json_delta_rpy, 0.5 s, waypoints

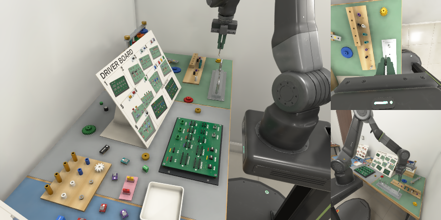R 304 -460 965, 0 -8 -100, -100 -1 0, 5. Camera 305 602 1372, 20 -76 -62, -97 -26 1

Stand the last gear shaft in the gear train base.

{"arm": {"position": {"x": -17.8, "y": 24.3, "z": -66.0}, "rotation": {"roll": 0.0, "pitch": 0.0, "yaw": -0.5}, "grip": 0.00}}
